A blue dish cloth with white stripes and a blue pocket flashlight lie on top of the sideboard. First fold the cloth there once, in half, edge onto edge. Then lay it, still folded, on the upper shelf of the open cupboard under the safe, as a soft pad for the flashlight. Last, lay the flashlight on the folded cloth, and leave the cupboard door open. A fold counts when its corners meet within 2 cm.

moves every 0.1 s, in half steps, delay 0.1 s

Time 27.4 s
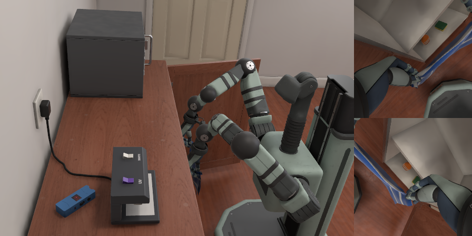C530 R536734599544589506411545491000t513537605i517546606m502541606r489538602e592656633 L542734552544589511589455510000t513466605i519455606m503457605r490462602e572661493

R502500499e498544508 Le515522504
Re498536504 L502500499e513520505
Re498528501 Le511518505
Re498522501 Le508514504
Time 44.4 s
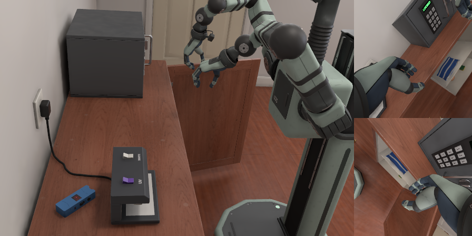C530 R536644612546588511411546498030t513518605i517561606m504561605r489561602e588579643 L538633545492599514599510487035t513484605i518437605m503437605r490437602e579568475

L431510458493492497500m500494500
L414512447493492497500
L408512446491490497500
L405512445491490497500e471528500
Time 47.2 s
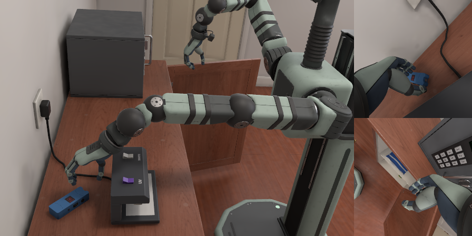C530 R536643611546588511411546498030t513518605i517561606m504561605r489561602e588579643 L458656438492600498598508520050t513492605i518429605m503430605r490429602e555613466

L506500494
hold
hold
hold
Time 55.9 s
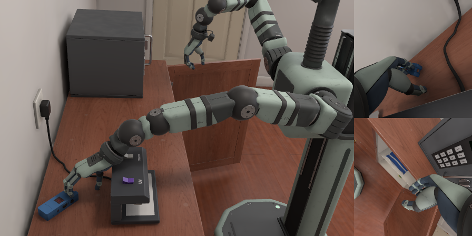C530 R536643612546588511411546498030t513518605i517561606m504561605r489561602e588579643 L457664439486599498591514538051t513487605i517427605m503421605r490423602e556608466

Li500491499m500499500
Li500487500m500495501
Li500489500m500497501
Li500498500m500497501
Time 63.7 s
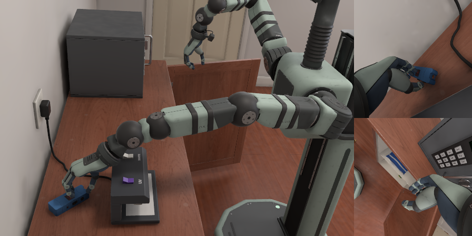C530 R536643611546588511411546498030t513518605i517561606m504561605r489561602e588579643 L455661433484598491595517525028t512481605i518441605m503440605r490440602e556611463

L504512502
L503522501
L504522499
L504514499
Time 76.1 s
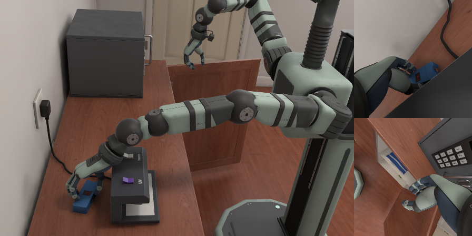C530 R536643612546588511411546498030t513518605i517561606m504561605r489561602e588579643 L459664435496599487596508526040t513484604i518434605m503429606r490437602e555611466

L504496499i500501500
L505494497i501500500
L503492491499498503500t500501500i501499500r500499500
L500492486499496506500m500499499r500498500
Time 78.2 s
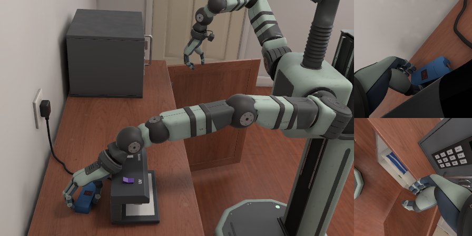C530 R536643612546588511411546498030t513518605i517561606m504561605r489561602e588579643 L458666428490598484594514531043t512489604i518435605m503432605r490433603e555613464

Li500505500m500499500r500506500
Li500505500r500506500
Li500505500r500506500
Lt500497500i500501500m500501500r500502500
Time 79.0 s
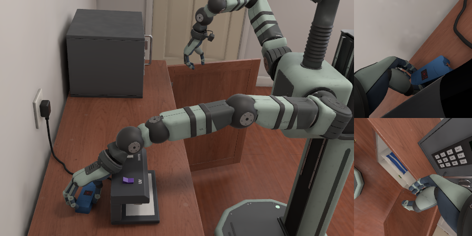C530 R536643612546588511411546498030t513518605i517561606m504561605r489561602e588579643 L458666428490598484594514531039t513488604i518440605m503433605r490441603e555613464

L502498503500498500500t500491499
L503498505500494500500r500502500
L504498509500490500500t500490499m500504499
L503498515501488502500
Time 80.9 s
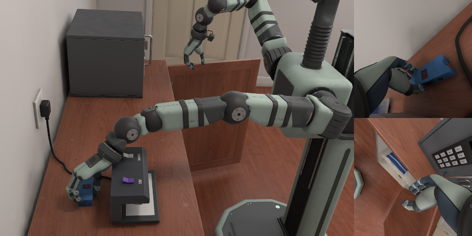C530 R536643612546588511411546498030t513518605i517561606m504561605r489561602e588579643 L457666434493598482584516552038t512488604i518441606m503434605r490443603e553615473

Lt501495500i500504499m500501500
Lt499500500i500501500m500501500
L504498499t500501500i500499500m500499500r500499500
Li500499500
Lt500501500i500499500m500498500r500498500
Li500498500m500498500r500498500
Lt500505500i500495500m500495500r500494500
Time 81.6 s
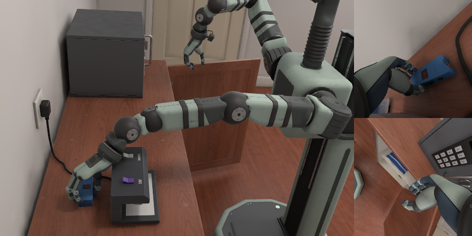C530 R536643612546588511411546498030t513518605i517561606m504561605r489561602e588579643 L457666434493598482584516552042t512490605i518439606m503432605r490442603e553615473

Li500491500m500495500r500491500
Lt500503500i500492500m500497500r500489500
Lt500499500m500501500
L504498499502502499500
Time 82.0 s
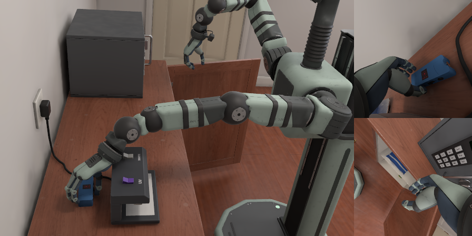C530 R536643612546588511411546498030t513518605i517561606m504561605r489561602e588579643 L457666434493598482584516552052t512493605i518430606m503428605r489430603e553615473

L506498498502506499500m500501500
L506500498504512499500
L504498499507516500500
L504498499507520500500
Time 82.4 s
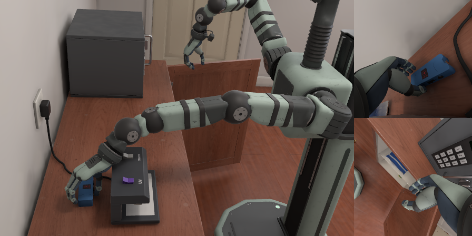C530 R536643612546588511411546498030t513518605i517561606m504561605r489561602e588579643 L457666434492599485587514547050t512492605i518430606m503429605r489429603e553614471

L507500500507524500500
L506500501510524501500
L505502504510524501500
L506506501507520500500
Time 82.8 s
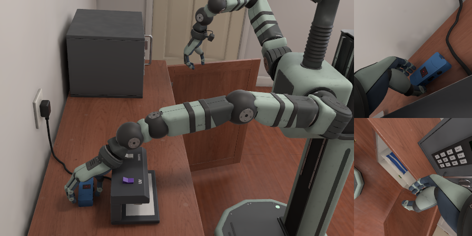C530 R536643612546588511411546498030t513518605i517561606m504561605r489561602e588579643 L457666434490599492594512533050t512492605i518430606m503429605r489429603e555611466

L505506504506516501500
L505506504504510499500
hold
hold
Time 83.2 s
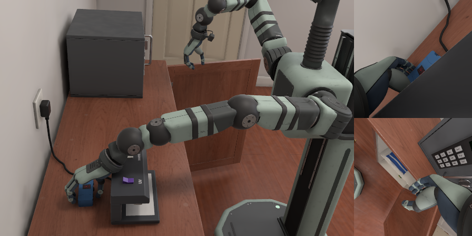C530 R536643611546588511411546498030t513518605i517561606m504561605r489561602e588579643 L458667435490599497597510523050t512492605i518430606m503429605r489429603e556612462

hold
hold
hold
L501498502
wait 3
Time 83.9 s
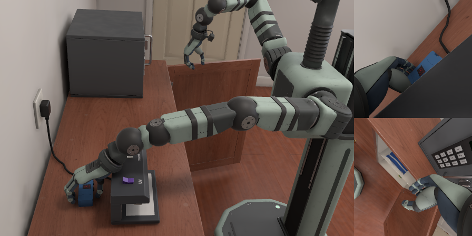C530 R536643611546588511411546498030t513518605i517561606m504561605r489561602e588579643 L457667435490599497597510524050t512492605i518430606m503429605r489429603e556613462

L506498501t500497500i499502500m500503500r500503500
Lt500495500i499503500m500505500r500505499
Li500504500m500505500
Lt500496500i500504500m500505500r500505500
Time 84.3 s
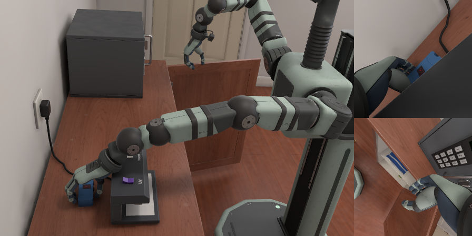C530 R536643612546588511411546498030t513518605i517561606m504561605r489561602e588579643 L458667435490599497597510524044t512489605i517432606m503432605r490433602e556613462

Lt500496500i500505500m500505500r500505500
Lt500496500i500506500m500505500r500505500
Lt500496500i500506500m500505500r500505500
Lt500501500i500507500m500501500r500499500
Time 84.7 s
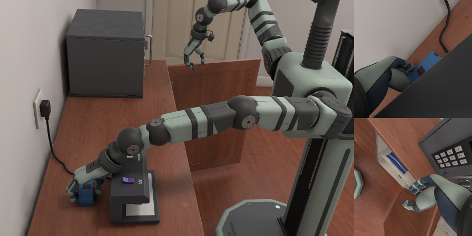C530 R536643612546588511411546498030t513518605i517561606m504561605r489561602e588579643 L457667435490599497597510524036t512486605i518438606m503438605r489437602e556613462

Li500507500
Lt501486498i500508498m500504499r500502500
Lt503470492i499514495m500508497r500504499
Lt504460485i499519492m500511496r500505499
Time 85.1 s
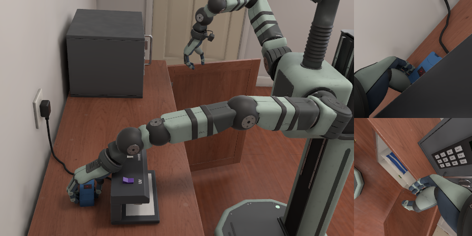C530 R536643612546588511411546498030t513518605i517561606m504561605r489561602e588579643 L458667435490599497597510524033t512486605i518441606m503440605r489438602e556613462

Lt504463486i499520493r500505499
Li500522493m501511497
Lt503464486
hold
L503494501
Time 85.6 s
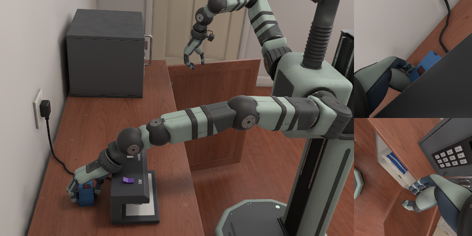C530 R536643612546588511411546498030t513518605i517561606m504561605r489561602e588579643 L458667435490599497597510524031t514484605i518440606m504440605r489439602e556613462

L504486502
L503472505
L502456511
L503460512
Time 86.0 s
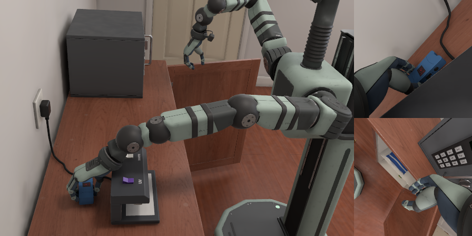C530 R536643611546588511411546498030t513518605i517561606m504561605r489561602e588579643 L457665436490599497597510524031t514484605i518440606m504440605r489439602e556611462

L504478507
L504494502
hold
hold
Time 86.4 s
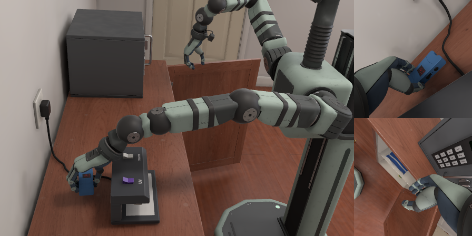C530 R536643612546588511411546498030t513518605i517561606m504561605r489561602e588579643 L457660437490599497597510524031t514484605i518440606m504440605r489439602e556609463

L504494509
L503490522500502500500
L501482540
L499476559500504500500
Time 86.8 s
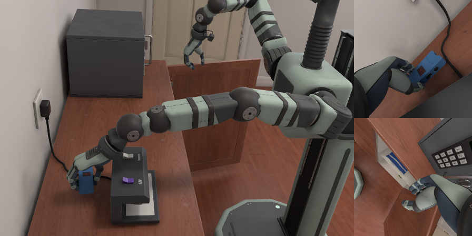C530 R536643611546588511411546498030t513518605i517561606m504561605r489561602e588579643 L457659440491600497597510523031t514484605i518441606m504440605r489439602e556606465

L499472573500506500500t501464486i499523492r501505499
L501472584500506500500
L504474592501508502500
L510478597500512500500
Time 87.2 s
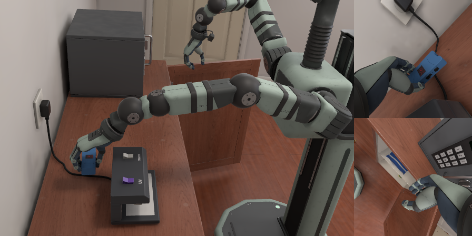C530 R536643612546588511411546498030t513518605i517561606m504561605r489561602e588579643 L456654454490599497598510520031t513484605i519441606m504440605r490439602e557600471

L517480597500514500500
L525482594500514500500
L541488586500512500500
L559492576502512499500
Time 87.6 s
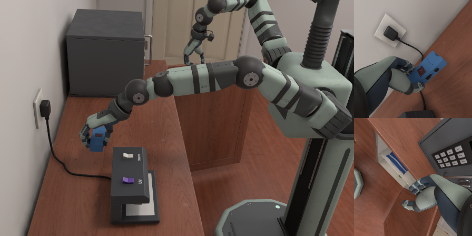C530 R536644612546588511411546498030t513518605i517561606m504561605r489561602e588579643 L460650478490599498599510509031t513484605i520441606m504440605r490439602e562587482

L577494568502512499500
L591498560502512499500
L595500555500512500500
L596500553500512500500
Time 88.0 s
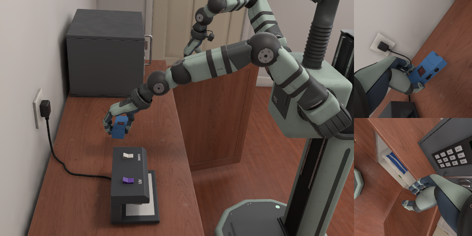C530 R536643612546588511411546498030t513518605i517561606m504561605r489561602e588579643 L476649492490599499599510501031t513484605i520441606m504440605r490439602e573573487

L596500556501512497500
L594500557501512497500
L591498560503512498500
L585498566503510498500
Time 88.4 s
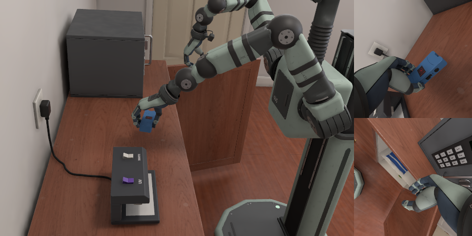C530 R536644612546588511411546498030t513518605i517561606m504561605r489561602e588579643 L496650505490600500599510491031t513484605i520441606m504440605r490439602e585563492

L581496573505510497500t503464485i497522492e542476520
L574494578507508496500e533482502
L571492580508508497500e524486489
L572492582508508497500e520490491
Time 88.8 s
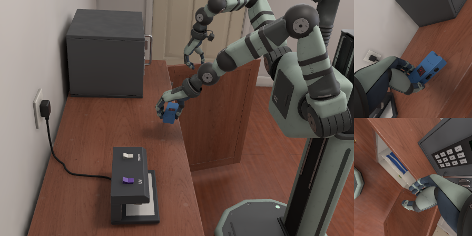C530 R536643612546588511411546498030t513518605i517561606m504561605r489561602e588579643 L511649519492600504599509486031t513484605i517441606m504440605r490439602e592559494

L569492581508508497500e512494489
L570492583507508496500e499500484
L569492581507508496500e487504485
L569492581508508497500e482508491
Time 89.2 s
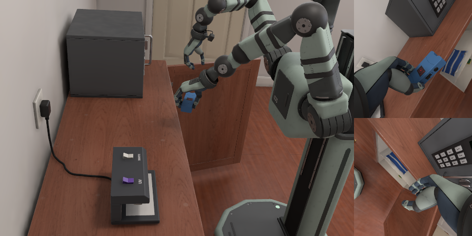C530 R536644612546588511411546498030t513518605i517561606m504561605r489561602e588579643 L526648537494599509598508480031t513484604i517441606m504440605r490439602e595558491

L565494575506508498500e478510500
L556494566506506498500e486508512
L540494545504504499500e492506513
L525496527503504498500e493504507
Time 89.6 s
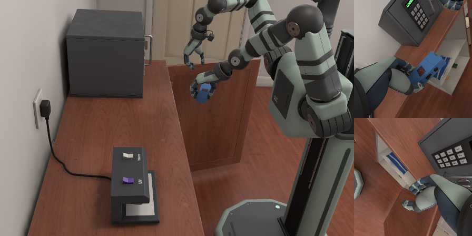C530 R536644612546588511411546498030t513518605i517561606m504561605r489561602e588579643 L541646555496599514597507475031t513484604i517441606m504440605r490439602e592559492

L512498511e494504502
Le497502502
hold
hold
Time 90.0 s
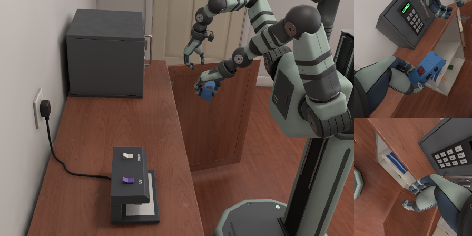C530 R536643612546588511411546498030t513518605i517561606m504561605r489561602e588579643 L543646557498599515596506474031t513484604i516441606m504440605r490439602e591559492

hold
hold
hold
L501498497
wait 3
R502500499
R502504499e497508499 L501504497e497508499
R502512499e497516499 L501512497e497516499
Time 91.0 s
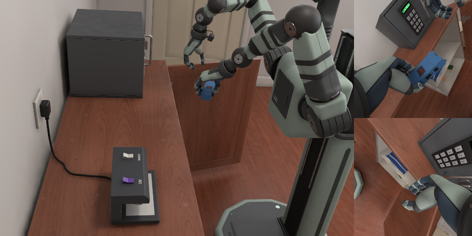C530 R536644612546588511411546498030t513518605i517561606m504561605r489561602e588579643 L542646557498599515596506474031t513484604i516441606m504440605r490439602e591559492

R503520498e499522498 L502518499e500524500
R503526498e499528498 L503524498e500530500
R503532498e499534498 L503532498e500536500
R502538499e497540499 L503540498501500502500e498542501
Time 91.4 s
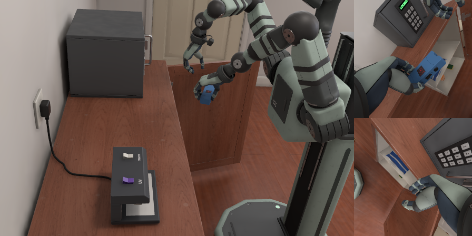C530 R536650612546588511411546498030t513518605i517561606m504561605r489561602e588585643 L542653557498599515596506474031t513484604i516441606m504440605r490439602e591566492

R502544499e497544499 L502544499e495544503
R502550499e496546501 L502550499e492546506
R502550499e496546501 L502548499e493546504
R502542499e497542499 L503542498e498544501
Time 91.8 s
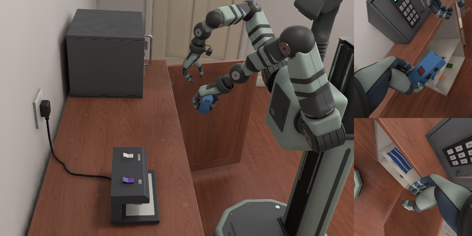C530 R536659612546588511411546498030t513518605i517561606m504561605r489561602e588592643 L542662557497599516596507474031t513484604i516441606m504440605r490439602e591573493

R503540498e499542498 L503540498e498542501
R503538498e497542499 L503540498t502464486m500512496e498542501
R502536499e497540499 L502538499e498542501
R502538499e499540498 L502538499e498542501
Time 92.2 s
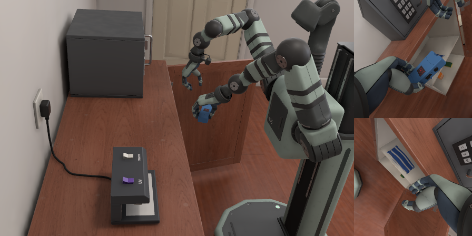C530 R536669612546588511411546498030t513518605i517561606m504561605r489561602e588604644 L542672557497599516596507474031t513484604i516441606m503440605r490439602e590584493

R502538499e499540498 L502536499e500542500
R503540498e497542499 L502540499e498542501
R502538496e497542499 L502538499e498542501
R502538499e499540498 L502538499e497542499
